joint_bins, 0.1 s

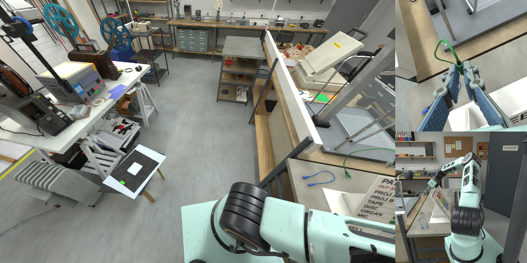R joints 127 56 53 76 -7 42 -61, 104 -692 1107, 56 -36 -75, -55 -84 0, 11. Torso joints 455. Base. Camera -4 123 1587, 64 -10 -76, -16 -99 0

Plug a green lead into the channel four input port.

139 124 136 146 135 104 130 0 128 128 128 128
